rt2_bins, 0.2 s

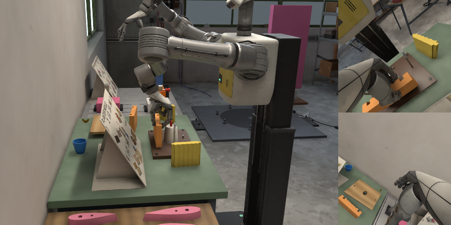R 518 -359 1245, 0 0 -100, 100 0 0, 104, tips 9 -10 133, 25 112 135, 7 113 135, -11 113 131. L 421 19 917, 21 -2 -98, 98 -3 21, 19, tips 15 -31 133, 26 -67 135, 6 -67 135, -11 -46 60. Base. Camera 564 1466 1448, -12 -94 -31, -99 12 1

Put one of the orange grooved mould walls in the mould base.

0 128 128 128 128 128 128 0 128 128 128 128 128 128 128 128 128 128 128 128 128 128 127 128 128 128 244 128 128 128 128 128 128 128 128 128 128 128 128 128 128 128
